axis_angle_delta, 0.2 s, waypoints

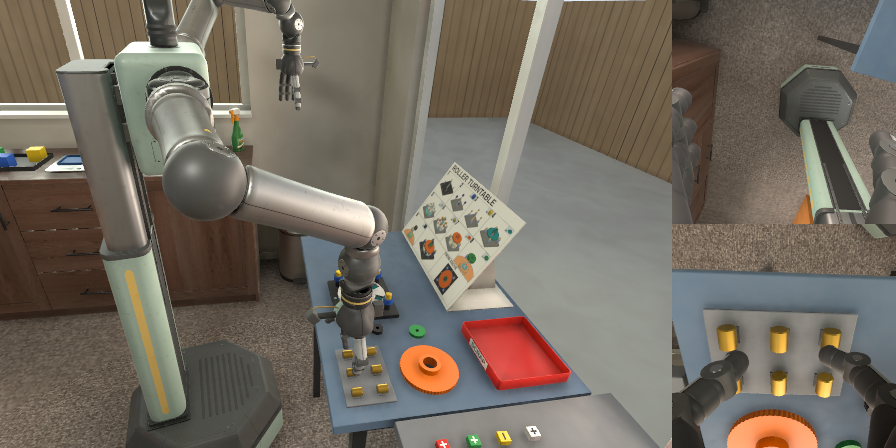R 339 -534 61, -1 -1 -100, 7 100 -1, 53, tips 0 -36 145, 23 102 129, 0 34 146, -23 103 129. L 420 268 416, 0 0 -100, 0 -100 0, 126, tips 0 76 145, 23 -74 147, 0 -74 147, -23 -74 147. Base. Camera 91 -1064 696, 31 82 -48, 94 -34 4

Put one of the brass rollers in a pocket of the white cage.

right position: -0.1 -0.9 -0.7; rotation: 0.01 -0.06 -1.00 2.3; gripper: 5.4; thumb: 0.0 -0.1 0.0; index: 0.0 0.0 0.0; middle: 0.0 0.1 0.0; ring: 0.0 0.0 0.1
left position: 0.0 0.0 0.0; rotation: -0.58 -0.74 0.34 0.1
base: 0.0 0.0 0.0
